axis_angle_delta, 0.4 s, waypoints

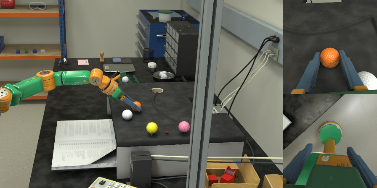R 227 29 179, 0 0 -100, 0 -100 0, 80. L 331 668 27, 47 60 -64, 79 -62 0, 41. Camera 1220 -533 702, -54 75 -38, 80 60 3

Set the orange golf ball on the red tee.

right position: 0.0 0.0 0.0; rotation: 0.78 -0.63 -0.03 0.1
left position: 0.7 -0.2 2.4; rotation: 0.82 -0.58 -0.02 0.4; gripper: 3.8
